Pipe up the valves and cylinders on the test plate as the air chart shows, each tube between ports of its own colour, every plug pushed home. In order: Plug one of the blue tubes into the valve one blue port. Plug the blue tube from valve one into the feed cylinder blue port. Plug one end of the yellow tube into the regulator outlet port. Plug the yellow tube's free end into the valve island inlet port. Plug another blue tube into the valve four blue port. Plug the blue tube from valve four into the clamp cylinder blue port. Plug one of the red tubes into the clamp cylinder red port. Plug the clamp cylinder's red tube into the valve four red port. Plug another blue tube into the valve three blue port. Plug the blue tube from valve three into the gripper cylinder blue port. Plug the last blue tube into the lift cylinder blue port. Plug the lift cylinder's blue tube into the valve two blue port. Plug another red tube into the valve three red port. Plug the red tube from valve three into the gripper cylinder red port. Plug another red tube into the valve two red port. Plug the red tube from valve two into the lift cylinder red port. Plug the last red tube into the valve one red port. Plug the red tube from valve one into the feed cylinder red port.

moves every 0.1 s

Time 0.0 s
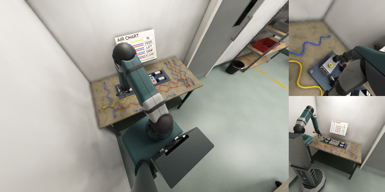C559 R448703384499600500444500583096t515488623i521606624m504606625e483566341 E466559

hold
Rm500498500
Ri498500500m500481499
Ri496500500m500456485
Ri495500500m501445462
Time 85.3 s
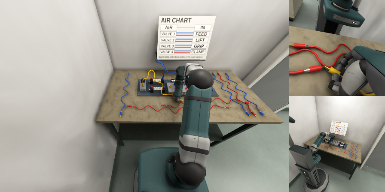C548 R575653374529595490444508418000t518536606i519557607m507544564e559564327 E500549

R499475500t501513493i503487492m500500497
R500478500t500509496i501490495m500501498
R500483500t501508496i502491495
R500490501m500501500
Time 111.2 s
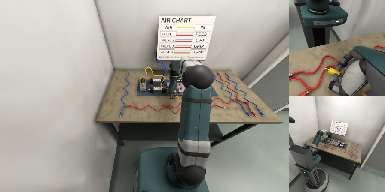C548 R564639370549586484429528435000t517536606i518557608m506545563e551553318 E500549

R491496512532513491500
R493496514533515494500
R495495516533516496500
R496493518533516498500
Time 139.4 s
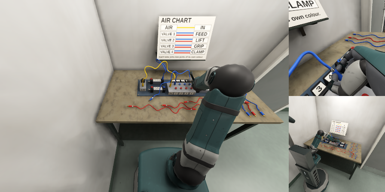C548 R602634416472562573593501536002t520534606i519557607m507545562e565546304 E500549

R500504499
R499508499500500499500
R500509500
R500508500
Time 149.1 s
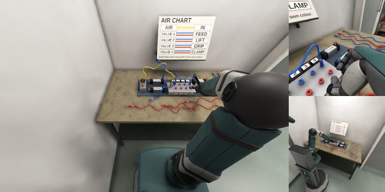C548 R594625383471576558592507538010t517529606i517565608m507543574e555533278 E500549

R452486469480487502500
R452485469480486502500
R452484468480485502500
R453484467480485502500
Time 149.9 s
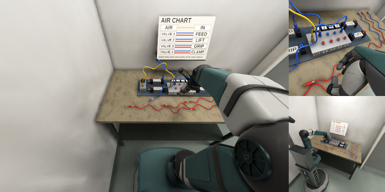C548 R560614355456590502573535559010t517529606i517565608m507543574e545532253 E500549

R483496492494494501500
hold
hold
hold
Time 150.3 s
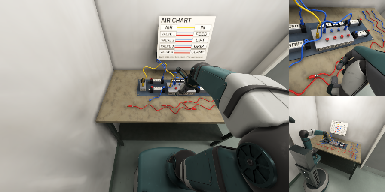C548 R557614354455589497571537560010t517529606i517565608m507543574e545532252 E500549

hold
hold
R499500500 B500500498
B500500493
B500500487
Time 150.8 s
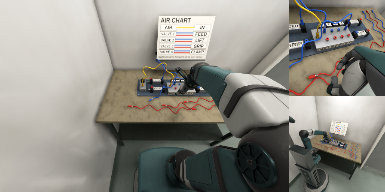C548 R557614354455589497571538560010t517529606i517565608m507543574e545532252 E500549

B500500480
B500500473
B500500465
R501500500 B500500459
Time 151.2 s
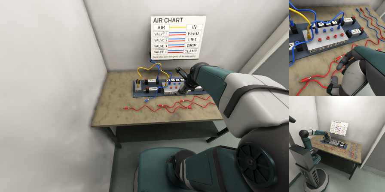C548 R557614354455589497571538560010t517529606i517565608m507543574e545532252 E500549

B500500453
B500500447
B500500441
B500500437
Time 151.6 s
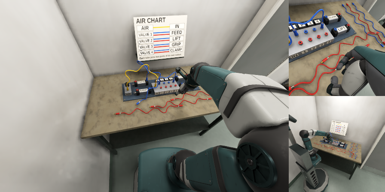C548 R557614354455589497571537560010t517529606i517565608m507543574e545532252 E500549

R501500500 B500500432
B500500427
B500500423
B500500420
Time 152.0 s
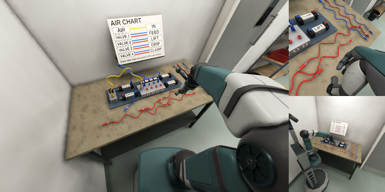C548 R557614354455589497571537560010t517529606i517565608m507543574e545532252 E500549

B500500417
B500500414
B500500412
B500500411
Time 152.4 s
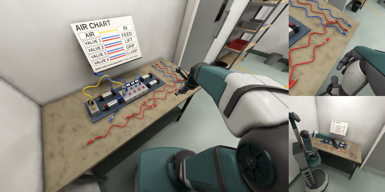C548 R557614354455589497571537560010t517529606i517565608m507543574e545532252 E500549

B500500409
B500500409
B500500410
B500500411
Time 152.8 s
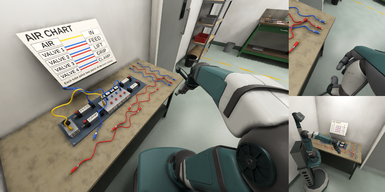C548 R557614354455589497571537560010t517529606i517565608m507543574e545532252 E500549

B500500412
B500500414
B500500417
B500500420
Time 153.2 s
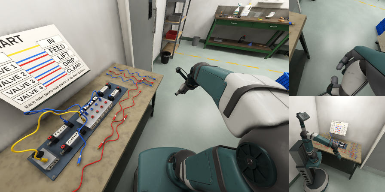C548 R557614354455589497571537560010t517529606i517565608m507543574e546532252 E500549

B500500424
B500500428
B500500433
B500500438
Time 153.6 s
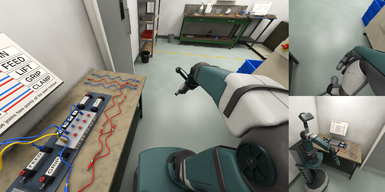C548 R557614354455589497571537560010t517529606i517565608m507543574e545532252 E500549

B500500443
R500500500 B500500449
B500500455
B500500461
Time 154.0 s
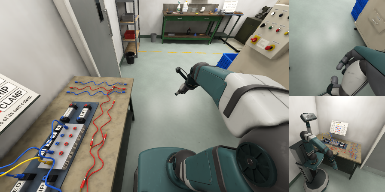C548 R557614354455589497571537560010t517529606i517565608m507543574e545532252 E500549

R500500500 B500500468
B500500475
B500500482
R500500500 B500500488
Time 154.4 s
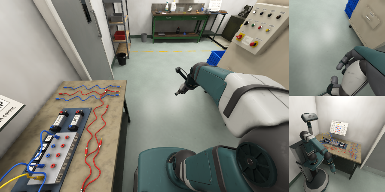C548 R557614354455589497571538560010t517529606i517565608m507543574e545532252 E500549

B501500495
B506500499
B514500501
R500500501499500500500 B524500501
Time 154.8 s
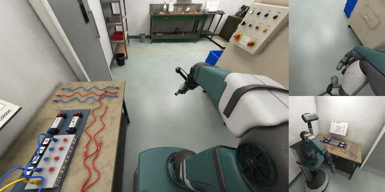C548 R557614354455589497571537560010t517529606i517565608m507543574e545532253 E500549

B534500501
B543500500
B551500500
B558500500
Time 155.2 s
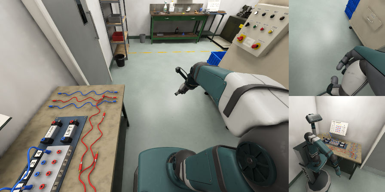C548 R557614354455589497571538560010t517529606i517565608m507543574e545532252 E500549

B564500500
B568500500
B571500500
B573500500
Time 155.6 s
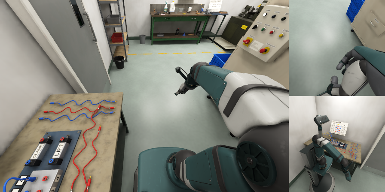C548 R557614354455589497571538560010t517529606i517565608m507543574e545532252 E500549

B574500500
B572500500
B570500500
B566500500
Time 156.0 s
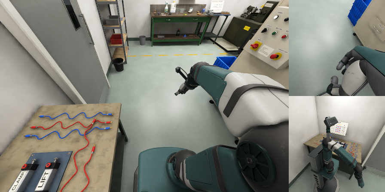C548 R557614354455589496571538560010t517529606i517565608m507543574e545532256 E500549

B560500501
B554500501
B546500500
B538500500
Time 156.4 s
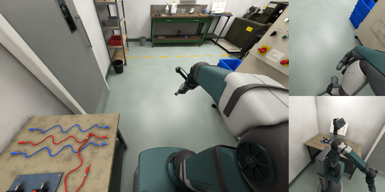C549 R557614354455589496571538560010t517529606i517565608m507543574e545532252 E500549

B529500500
B520500500
hold
B502500502
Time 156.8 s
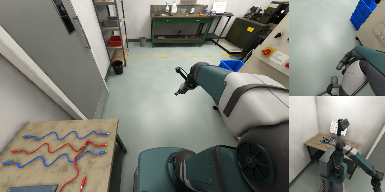C549 R557614354455589496571538559010t517529606i517565608m507543574e545532252 E500549

B499500508
B500500516
B500500523
R499500500 B500500530
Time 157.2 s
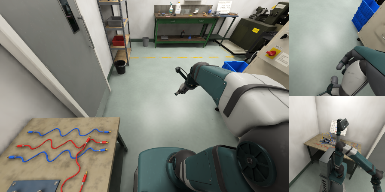C548 R557614354455589496571538560010t517529606i517565608m507543574e545532252 E500549

B500500537
B500500544
B500500550
B500500556
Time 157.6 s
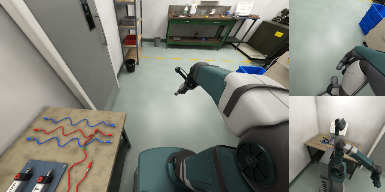C548 R557614354455589496571538560010t517529606i517565608m507543574e545532252 E500549

B500500561
B500500566
R499500500 B500500571
B500500576
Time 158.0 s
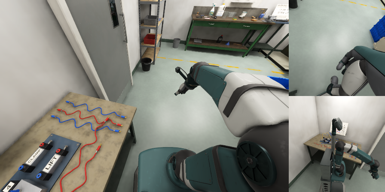C548 R557614354455589496571538560010t517529606i517565608m507543574e545532252 E500549

B500500580
B500500583
B500500585
B500500587
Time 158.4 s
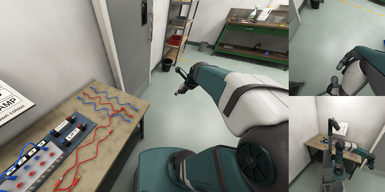C548 R557614354455589496571538560010t517529606i517565608m507543574e545532252 E500549

B500500589
B500500590
B500500590
B500500589
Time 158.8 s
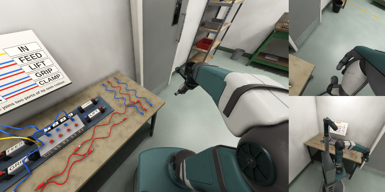C548 R557614354455589496571538560010t517529606i517565608m507543574e546532252 E500549

B500500589
B500500588
B500500585
B500500583
